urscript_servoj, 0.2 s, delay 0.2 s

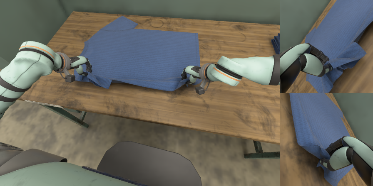R joints 95 59 -101 117 -144 44 -129, 486 -91 55, 0 -1 -100, 77 64 0, 2, tips 13 35 102, 17 49 105, 4 50 104. L joints 5 63 8 136 81 -95 60, 405 327 102, 0 0 -100, -99 14 0, 0, tips 12 -36 103, 17 -48 105, 3 -47 104. Torso joints 210. Base. Head 14 52. Camera 149 19 513, 46 15 -88, 24 -97 -4
servoj([1.6662, 1.0323, -1.7711, 2.0346, -2.5096, 0.7656, -2.2528]) # right
rq_move(249) # right
set_thumb([0.013, 0.035, 0.102]) # right
set_index([0.017, 0.049, 0.105]) # right
set_middle([0.004, 0.050, 0.104]) # right
servoj([0.0938, 1.1059, 0.1336, 2.3706, 1.4185, -1.6556, 1.0475]) # left
rq_move(255) # left
set_thumb([0.012, -0.036, 0.103]) # left
set_index([0.017, -0.048, 0.105]) # left
set_middle([0.003, -0.047, 0.104]) # left
set_torso([0.210])
set_base([0.000, 0.000, 0.0000])
set_head([0.2432, 0.9078])

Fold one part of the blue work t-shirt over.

servoj([1.6760, 1.0067, -1.7289, 2.0396, -2.6013, 0.9573, -2.0977]) # right
rq_move(255) # right
set_thumb([0.014, 0.045, 0.098]) # right
set_index([0.017, 0.042, 0.102]) # right
set_middle([0.004, 0.048, 0.103]) # right
servoj([0.2663, 1.1609, 0.0591, 2.2904, 1.4767, -1.7249, 1.1635]) # left
set_thumb([0.017, -0.062, 0.088]) # left
set_index([0.017, -0.029, 0.096]) # left
set_middle([0.004, -0.039, 0.100]) # left
set_base([0.000, 0.000, 0.0002])
set_head([0.2418, 0.9076])
